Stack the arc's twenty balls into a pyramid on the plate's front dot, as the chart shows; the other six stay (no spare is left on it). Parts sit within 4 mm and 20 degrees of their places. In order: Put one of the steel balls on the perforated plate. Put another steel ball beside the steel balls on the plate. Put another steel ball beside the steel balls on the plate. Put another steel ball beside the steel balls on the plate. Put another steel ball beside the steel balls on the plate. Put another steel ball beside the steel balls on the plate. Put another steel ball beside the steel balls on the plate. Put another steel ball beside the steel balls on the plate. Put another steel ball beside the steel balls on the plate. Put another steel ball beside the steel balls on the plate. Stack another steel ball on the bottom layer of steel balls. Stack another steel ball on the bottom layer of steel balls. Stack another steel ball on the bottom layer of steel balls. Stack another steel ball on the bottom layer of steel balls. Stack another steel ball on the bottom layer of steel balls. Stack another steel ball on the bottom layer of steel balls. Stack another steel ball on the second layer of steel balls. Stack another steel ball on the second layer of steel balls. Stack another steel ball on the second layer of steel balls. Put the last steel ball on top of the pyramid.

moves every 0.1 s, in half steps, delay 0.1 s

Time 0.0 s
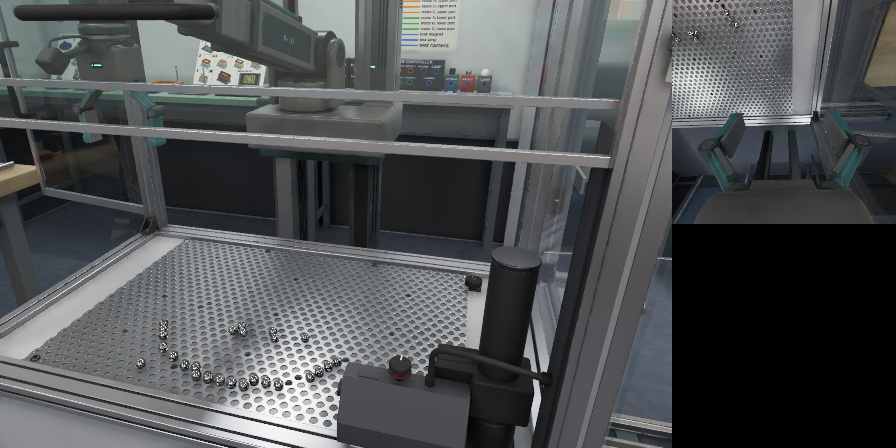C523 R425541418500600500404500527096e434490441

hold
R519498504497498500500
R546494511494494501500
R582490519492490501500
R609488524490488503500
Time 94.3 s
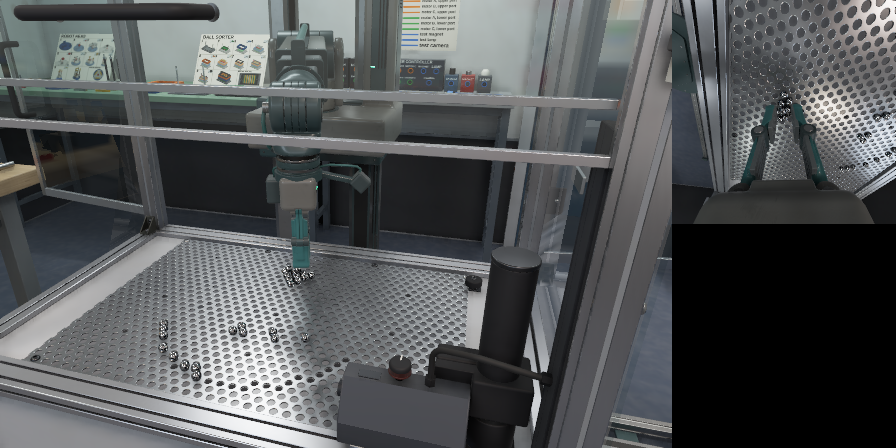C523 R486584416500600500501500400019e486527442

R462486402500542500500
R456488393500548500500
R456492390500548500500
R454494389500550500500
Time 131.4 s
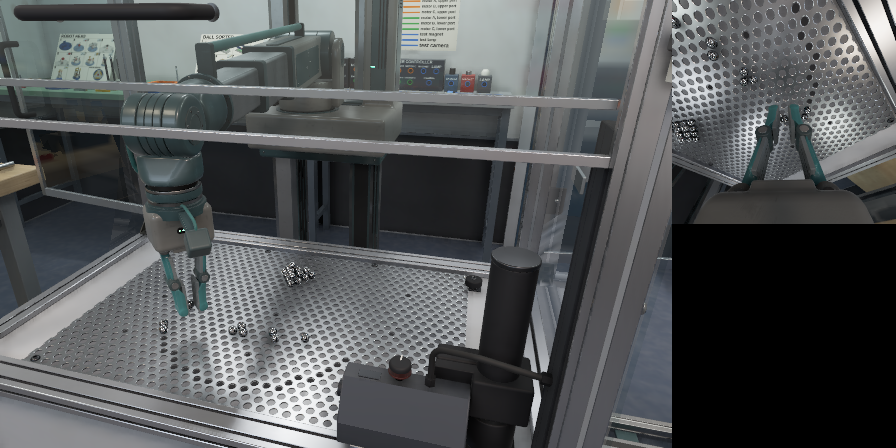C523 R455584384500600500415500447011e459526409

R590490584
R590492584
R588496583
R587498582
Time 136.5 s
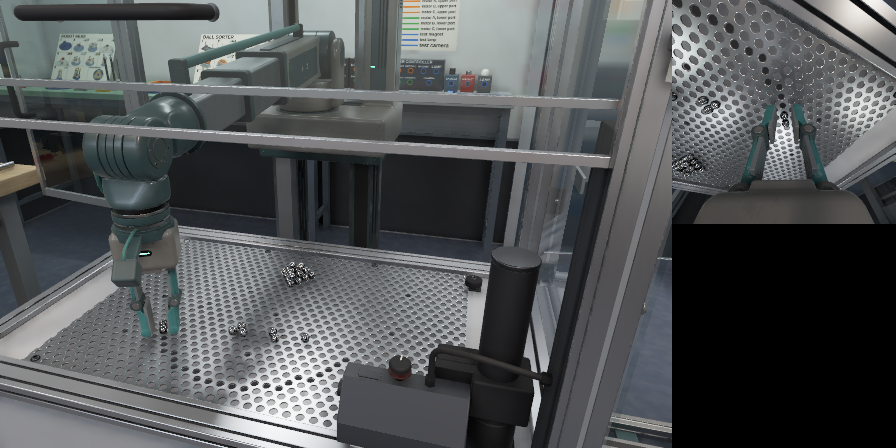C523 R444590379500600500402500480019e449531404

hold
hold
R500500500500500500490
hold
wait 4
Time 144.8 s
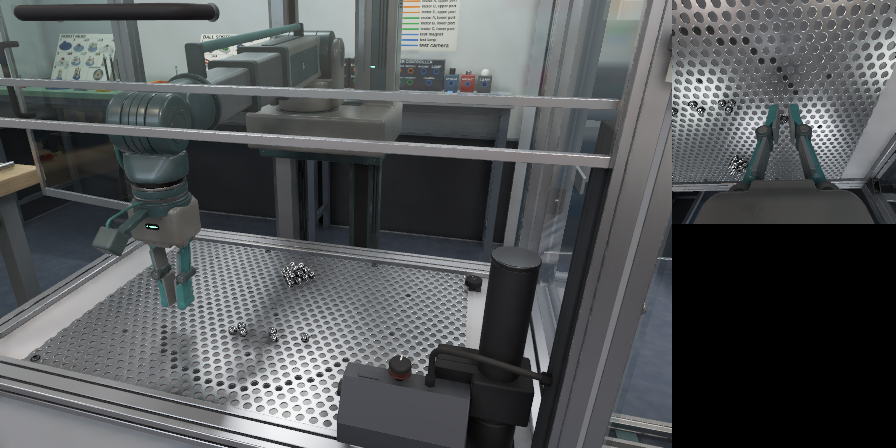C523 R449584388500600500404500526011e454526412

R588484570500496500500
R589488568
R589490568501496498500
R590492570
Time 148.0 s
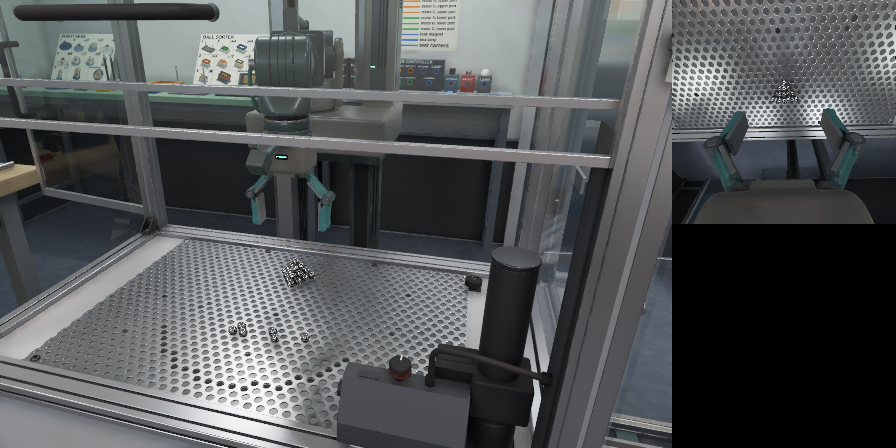C523 R484570414500600500404500526096e483515439

hold
hold
hold
hold
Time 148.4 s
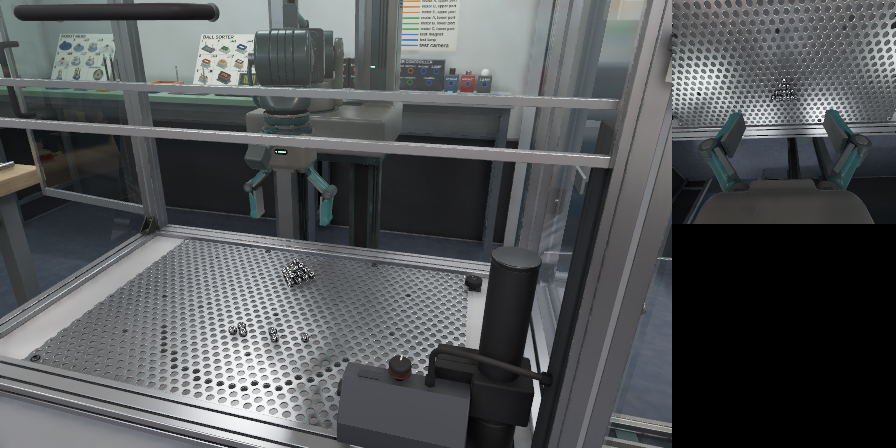C523 R484569414500600500404500527096e483513439

hold
hold
hold
hold
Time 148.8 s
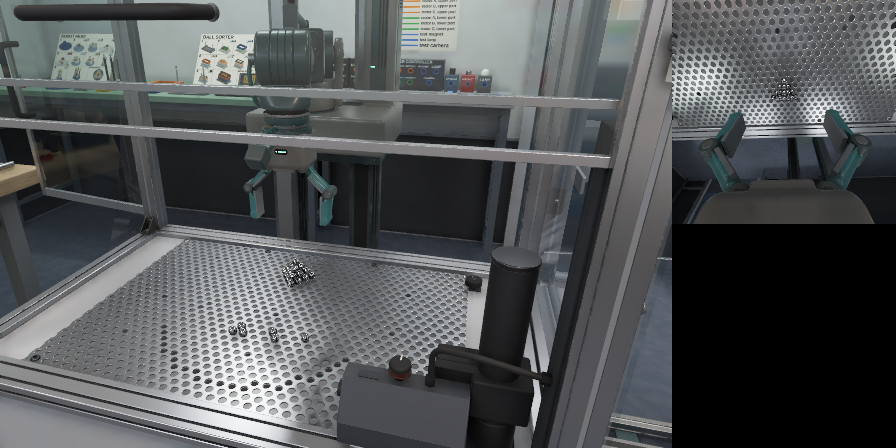C523 R484569414500600500404500527096e483513439

hold
hold
hold
hold
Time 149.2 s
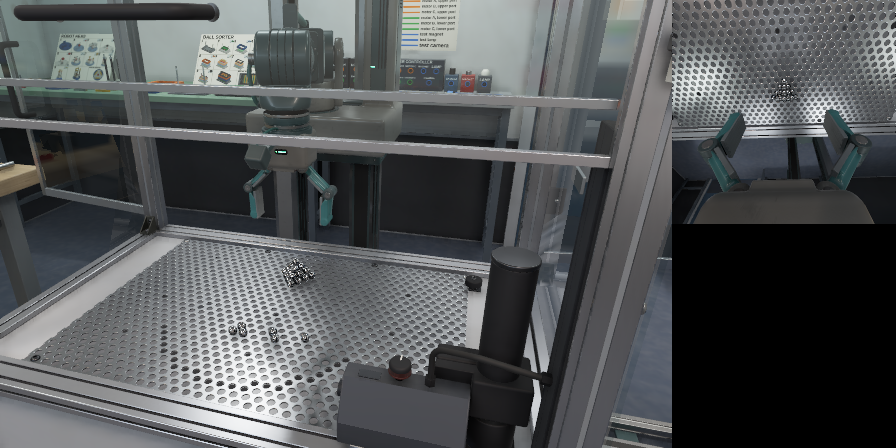C523 R484569414500600500404500527096e483513439

done
